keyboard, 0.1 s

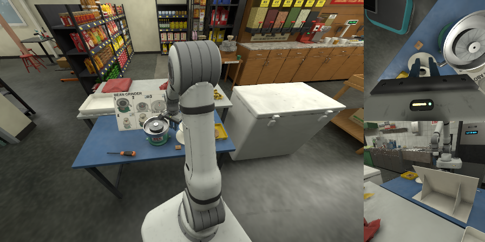R -49 565 543, 0 100 0, -82 0 58, 22. Camera 1558, 0 68 73, 100 0 0

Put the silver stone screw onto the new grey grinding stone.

> d8 f13 s4 e4
